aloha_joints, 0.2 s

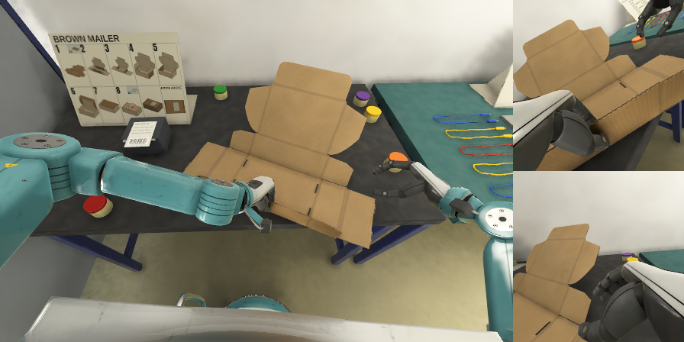R joints -4 24 21 112 71 -59 10, 452 -296 914, 23 73 -64, 97 -18 14, 47, tips 15 16 124, 21 77 126, 4 78 126. L joints 73 28 -104 120 18 -62 97, 387 -13 859, -4 -26 -96, -94 33 -5, 0, tips 14 -40 124, 17 -52 124, 1 -53 125. Torso joints 322. Base. Head 4 54. Camera 135 5 1368, 58 4 -81, 7 -100 0
[1.271, 0.490, -1.820, 2.091, 0.312, -1.087, 1.685, 0.00, 0.014, -0.040, 0.124, 0.017, -0.052, 0.124, 0.001, -0.053, 0.125, -0.063, 0.418, 0.368, 1.950, 1.244, -1.036, 0.169, 0.49, 0.015, 0.016, 0.124, 0.021, 0.077, 0.126, 0.004, 0.078, 0.126, 0.322, 0.000, 0.000, 0.000, 0.067, 0.945]

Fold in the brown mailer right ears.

[1.266, 0.486, -1.825, 2.078, 0.312, -1.083, 1.684, 0.00, 0.021, -0.072, 0.109, 0.020, -0.036, 0.117, 0.005, -0.040, 0.118, 0.062, 0.384, 0.306, 1.680, 1.329, -0.978, 0.021, 0.49, 0.015, 0.016, 0.125, 0.021, 0.078, 0.126, 0.004, 0.079, 0.125, 0.322, 0.000, 0.000, 0.000, 0.067, 0.945]
